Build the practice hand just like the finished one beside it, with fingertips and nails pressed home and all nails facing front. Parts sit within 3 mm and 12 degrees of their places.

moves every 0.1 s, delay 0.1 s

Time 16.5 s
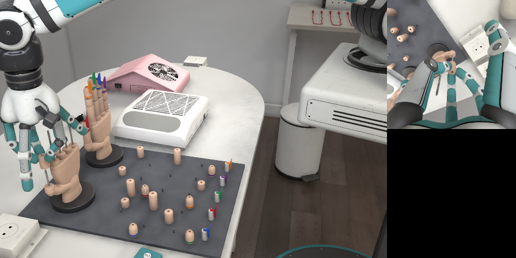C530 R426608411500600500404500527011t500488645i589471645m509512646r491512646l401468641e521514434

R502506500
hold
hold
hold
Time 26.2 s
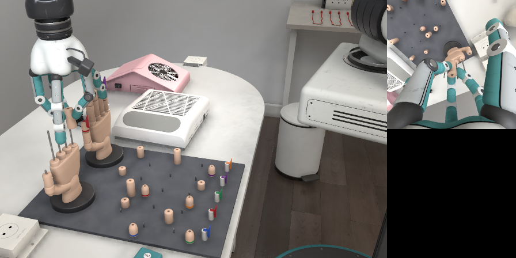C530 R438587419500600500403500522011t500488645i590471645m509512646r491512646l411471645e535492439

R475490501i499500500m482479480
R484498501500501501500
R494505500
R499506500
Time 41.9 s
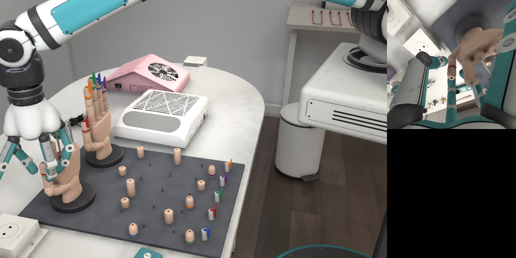C530 R425616411502600496596497473033t500475646i612464630m515520647r486520647l388463630e519520435

R501474501l498500498
R500461501
R505456502500502500500
R515460501501506500500l497499497
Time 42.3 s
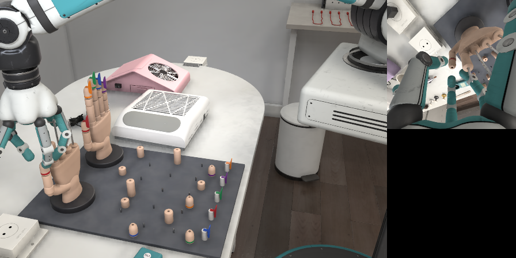C530 R425605411502600496596497473033t500475646i613463629m515520647r486520647l389464631e520516435

R527470499502510501500
R539484498502513501500
R548497498501516500500l498499498
R550506498502518500500
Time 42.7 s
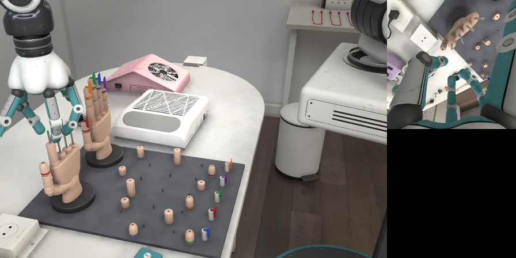C530 R435593411500600498592499460033t500475646i613463629m515520647r486520647l388464630e530499436

R548512498502518499500
R546518498501517499500
R543521498500517500500
R542523499500518500500
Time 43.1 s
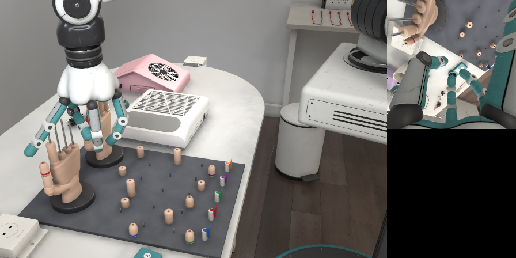C530 R456598410500600500578500437033t500475646i613463629m515520647r486520647l387463629e542486436

R541526498500518499500
R539530498500518499500
R536533498500518500500
R532535498500517500500
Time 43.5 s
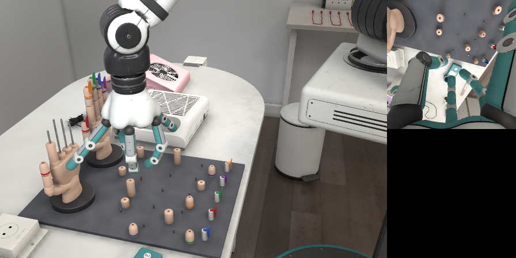C530 R473610408500600500557500418033t500475646i613463629m515520647r486520647l387463629e547482435

R527535499500515500500
R519534499500511500500
R511529500500507500500
R506520501
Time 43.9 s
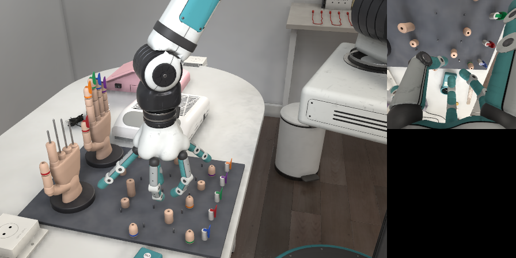C530 R484626407500600500538500407033t500475646i613463629m515520647r486520647l387463629e545484431

R503511501
R502504501
hold
hold
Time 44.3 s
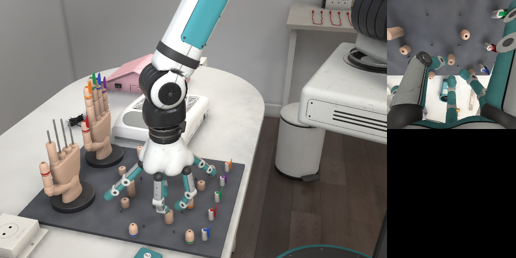C530 R486633408500600500535500406033t500475646i613463629m515520647r486520647l387463629e542487430

R500505501
R500511502
R500516502
R499517501t500501500m499499500r501498500
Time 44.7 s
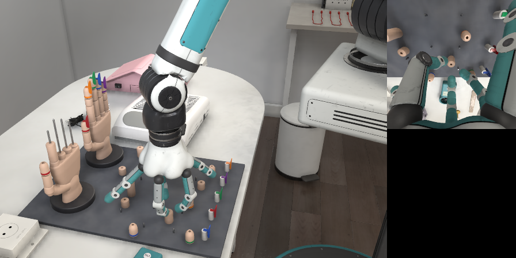C530 R486635408500600500535500406033t500475646i613463629m515520647r486520647l387463629e540489430

R500514501t500504500m497496500r503495500
R501509500
R502504500t500504501m497496500r503495500
Rt500504501m497496500r503495500
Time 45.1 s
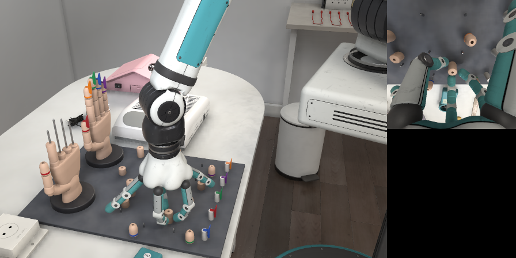C530 R485642408500600500535500406026t500479646i613463629m513517647r488517647l387463629e537493428

Rt500505500m497496500r503495500
Rt500506500m497496500r504495500
Rt500506500m497495500r504495500
R501496501t500504498m498497498r503497498l501500500
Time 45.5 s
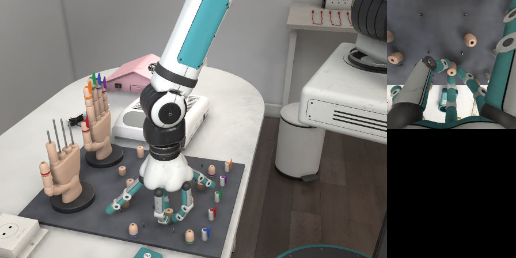C530 R485642408500600500535500406016t500484647i613463629m510513647r491512648l387463629e537493428

R500488501t500515490i497501503m491488491r509488490l503501502
R499477502500498500500t500525481i494502505m486480483r514480482l505502504
R497463503500493500500t500529477i494502505m484477480r516477479l505502505
R493454505500488500500t500528478i494502505r515479481l505501504
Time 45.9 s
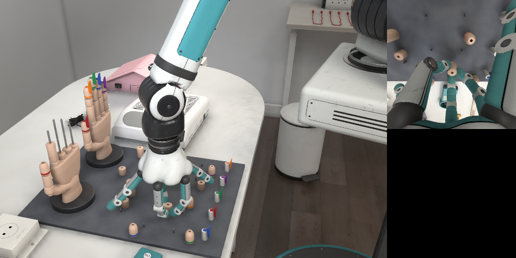C530 R485637409500600500536500407011t500486646i610464632m508512646r493510646l393465634e539490430

R486452508500485500500t500527479i494502505r515479482l504501503
R481454511500484500500i494502505
R477455514500483499500i494502504l503501502
R473457516500483499500i494502504m486477481
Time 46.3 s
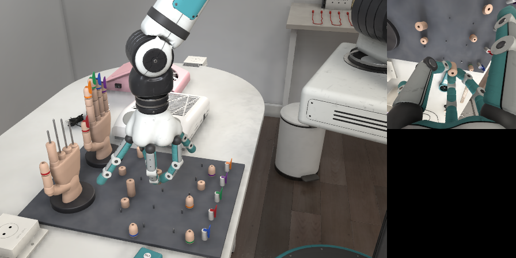C530 R479617412500600500555500416010t500487645i603466638m508512646r493510646l398467638e547481435

R470460517500483500500i495502503l502501501
R467463517500483500500i494502503l503501502
R465465518500483500500l504501502
R463468518501483500500i495502502m486476481l504501502
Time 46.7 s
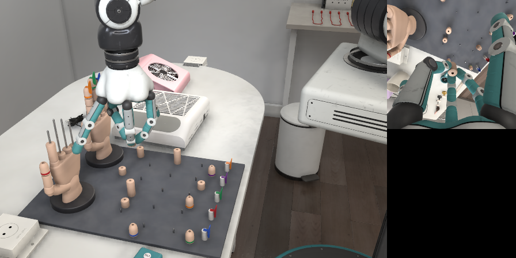C530 R466599419500600499575499434010t500487645i596469642m508512646r493510646l401468640e548480440

R462471518501483501500i495502502l503501502
R461474518500483501500l504501502
R461478520500483500500
R462485519500485500500
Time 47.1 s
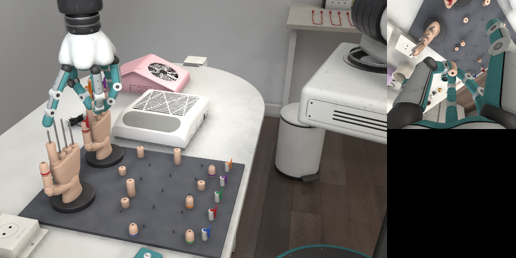C530 R448587427500600500590500456010t500487645i590471644m508512646r493510646l405469643e541484443

R467496517500489501500t500526480r514479482l502501501
R476507513500493501500
R487517507
R496521502
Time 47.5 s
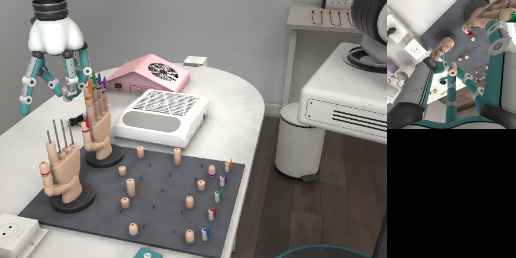C530 R434585435501600500596499472010t500487645i589471645m508512646r493510646l409470644e532494446

R500518501
R501511502m487475480l501501500
R501504501
hold
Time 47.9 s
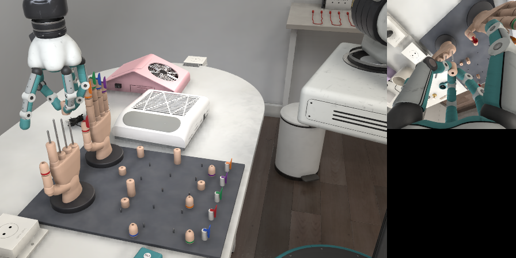C530 R432593436500600500596500473010t500487645i589471645m508512646r493510646l409471645e529498446

hold
R502502501
R503506501
R503507501
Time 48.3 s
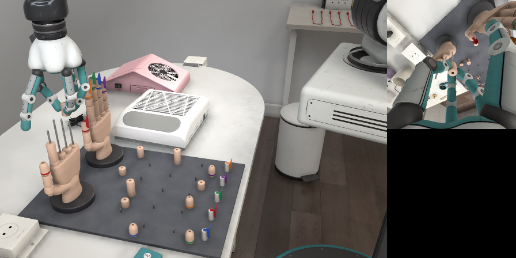C530 R432593436500600500596500473010t500486645i589471645m508512646r494510646l410471645e529498446

R502507501r513479483l501500501
R502507500
R502507500
hold
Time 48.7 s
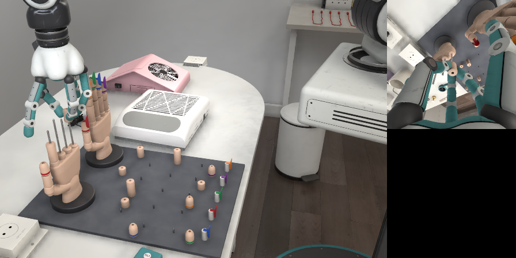C530 R433597436500600500596500472010t500486645i589471645m508512646r494510646l410471645e528499446

hold
hold
hold
R501505500502500500500
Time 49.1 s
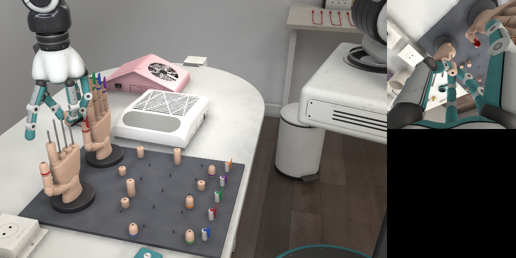C530 R433598436500600500596500472010t500486645i589471645m508512646r494510646l411471646e528499446

R501512499503500499500
R501516499503500499500
R500518500503500500500m487474479r512479483
R501517500
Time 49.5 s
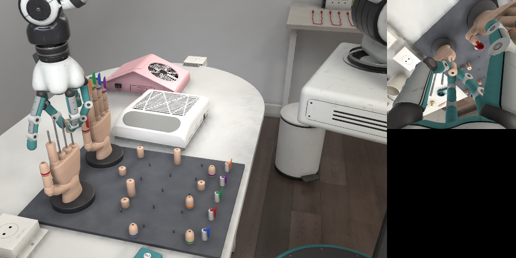C530 R432604435501600504596500472010t500486645i589471645m508512646r494510646l411471646e526502445

R501516501t500521486m489480485r509484488
R501512501t500508496m496493496r503494497
R501507501t500499500m500501500r500501500
hold
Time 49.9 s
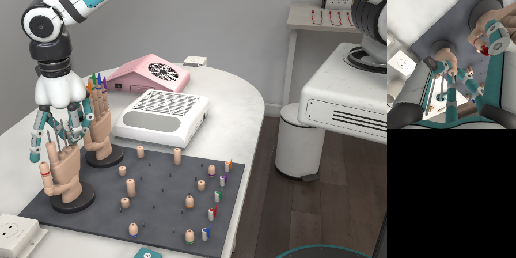C530 R432611436501600505596500473012t500486646i589471645m508513646r493510646l411471646e524505444

R501500501m501500499r500500499
Rt500500499r500500499
Rt500497499i502499499m502501499r498502499l498499499
Rt500492500i509497496m505505500r494507500l491497495
Rt500491501i515495491m506507500r493509500l487496492
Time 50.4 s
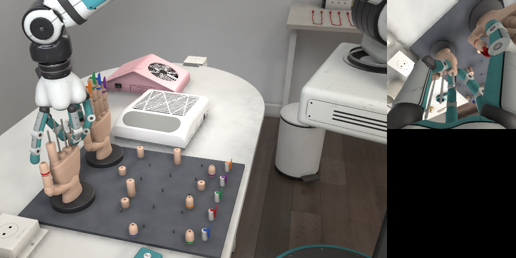C530 R432611436501600505596500472016t500484645i589471645m509515646r492512646l411471645e524506444

Rt500494501i513496492m504505501r495506501l484495489
R502499500t500498501i512496491m502502501l487496491
Ri509497493l490497492
Ri507498495l493498494
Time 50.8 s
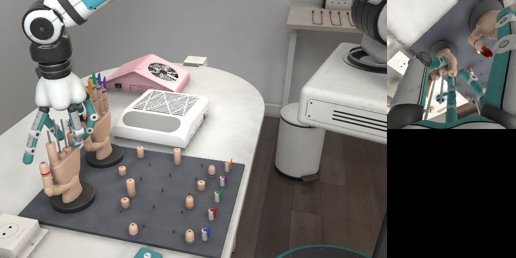C530 R432611436501600505596500472033t500475646i604466636m515520647r486520646l395466635e524506444

Ri505498496
Rl497499498
R501494500
R501486500i501500499
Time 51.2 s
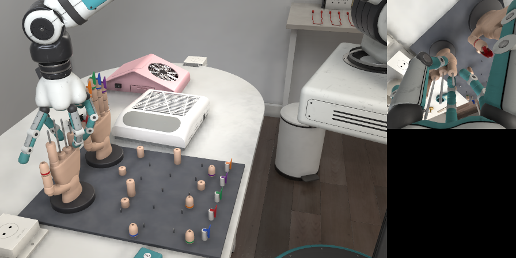C530 R432611436501600505596500472033t500475647i612464630m515520647r485520646l388464629e524505444

R501475500
R501462500
R505453500i502499498
R512451499499500500500
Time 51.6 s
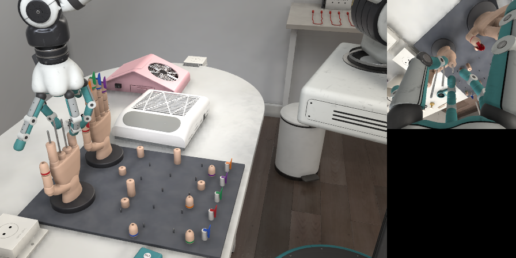C530 R432601436501600505596500472033t500475647i611464631m515520647r485520646l387464629e526501444

R521458497498501500500
R531472496498501500500i501500499
R538490495497501500500
R541509494497501500500
